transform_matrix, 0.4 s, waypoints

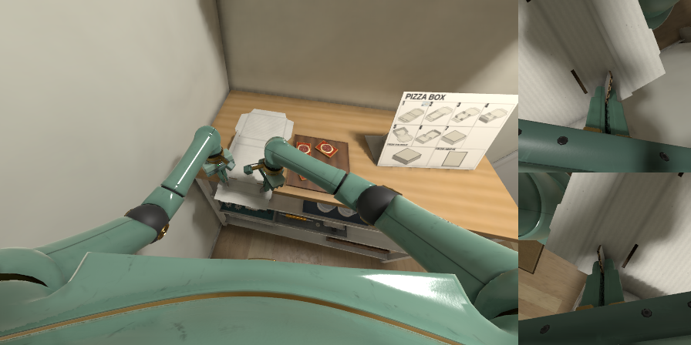R 424 -7 909, -7 12 -99, 86 51 0, 2. L 457 167 908, -11 -10 -99, -62 78 -1, 2. Base. Camera 97 4 1511, 55 3 -83, 5 -100 0
right matrix: -0.502 0.862 -0.070 0.424 0.853 0.507 0.122 -0.007 0.140 0.002 -0.990 0.909; gripper: 0.002
left matrix: -0.773 -0.625 -0.112 0.457 -0.617 0.781 -0.098 0.167 0.148 -0.007 -0.989 0.908; gripper: 0.002
base: 0.000 0.000 0.000

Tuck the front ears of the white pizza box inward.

right matrix: -0.224 0.974 -0.030 0.431 0.964 0.226 0.140 -0.003 0.143 0.002 -0.990 0.909; gripper: 0.004
left matrix: -0.553 -0.830 -0.074 0.462 -0.820 0.558 -0.126 0.162 0.146 -0.009 -0.989 0.909; gripper: 0.004
base: 0.000 0.000 -0.001
